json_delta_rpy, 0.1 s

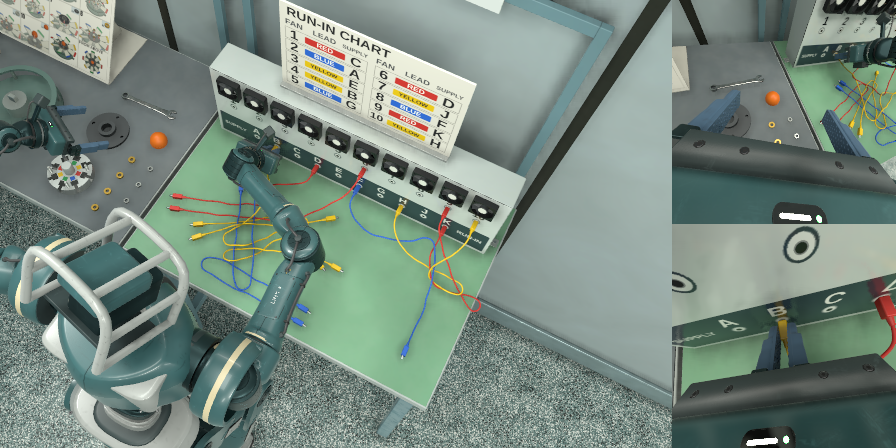R 647 53 59, 70 0 -71, 0 -100 0, 11. L 414 412 211, 75 -39 -53, -46 -89 0, 110. Base. Camera -129 -476 1593, 39 16 -90, 47 -88 4

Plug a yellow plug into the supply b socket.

{"right": {"position": {"x": 1.3, "y": -0.4, "z": 0.0}, "grip": 0.00}, "base": {"forward": -0.3, "left": 0.0, "turn_left": 0.0}}
